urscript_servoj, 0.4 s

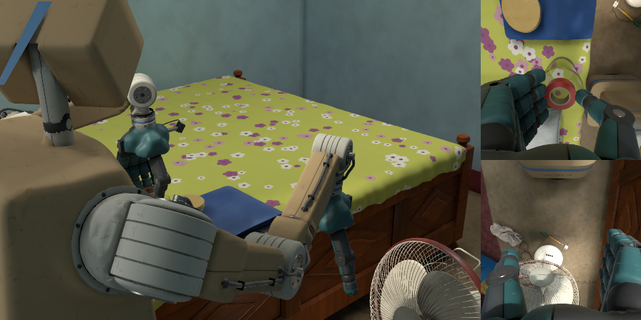R joints 63 -11 60 3 -116 -63, 605 25 126, -12 0 -99, 1 100 0, 156, tips 0 -96 181, 43 93 184, 14 93 184, -14 93 184, -43 93 184. L joints 17 74 109 76 -104 113, 449 488 201, 0 3 -100, 0 -100 -3, 52, tips 0 40 180, 43 -38 183, 14 -38 183, -14 -38 183, -43 -37 183. Torso joints 284. Camera -193 -744 854, 56 73 -39, 79 -62 -3
servoj([1.1012, -0.1910, 1.0388, 0.0587, -2.0325, -1.1037]) # right
rq_move(0) # right
set_thumb([0.000, -0.096, 0.181]) # right
set_index([0.043, 0.093, 0.184]) # right
set_middle([0.014, 0.093, 0.184]) # right
set_ring([-0.014, 0.093, 0.184]) # right
set_little([-0.043, 0.093, 0.184]) # right
servoj([0.3021, 1.2943, 1.8977, 1.3240, -1.8068, 1.9725]) # left
rq_move(170) # left
set_thumb([0.000, 0.040, 0.180]) # left
set_index([0.043, -0.038, 0.183]) # left
set_middle([0.014, -0.038, 0.183]) # left
set_ring([-0.014, -0.038, 0.183]) # left
set_little([-0.043, -0.037, 0.183]) # left
set_torso([0.284])

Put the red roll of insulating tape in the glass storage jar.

servoj([0.2915, 1.2832, 1.8971, 1.3098, -1.8005, 1.9676]) # left
rq_move(184) # left
set_thumb([0.000, 0.038, 0.179]) # left
set_index([0.043, -0.037, 0.183]) # left
set_middle([0.014, -0.037, 0.183]) # left
set_ring([-0.014, -0.037, 0.183]) # left
set_little([-0.043, -0.036, 0.183]) # left
